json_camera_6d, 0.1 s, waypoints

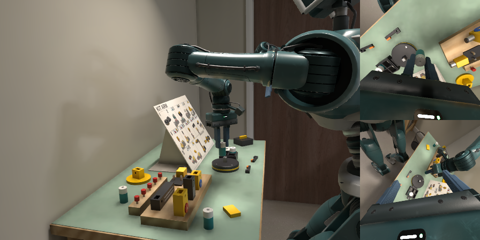R 317 -135 1108, -24 82 -52, -74 -50 -44, 110. L 156 90 1023, 5 98 18, -89 12 -44, 25. Base. Camera 1164, -5 -98 -18
{"right": {"position": [0.317, -0.135, 1.108], "rotation": [0.622, -0.278, -0.732, -0.744, -0.500, -0.443], "gripper": 0.110}, "left": {"position": [0.156, 0.090, 1.023], "rotation": [0.454, 0.139, -0.880, -0.890, 0.121, -0.440], "gripper": 0.025}, "base": [0.000, 0.000, 0.000]}

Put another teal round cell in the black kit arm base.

{"right": {"position": [0.317, -0.135, 1.108], "rotation": [0.623, -0.275, -0.733, -0.744, -0.499, -0.444], "gripper": 0.110}, "left": {"position": [0.161, 0.079, 1.050], "rotation": [0.454, 0.143, -0.879, -0.889, 0.130, -0.438], "gripper": 0.000}, "base": [0.000, 0.000, 0.000]}
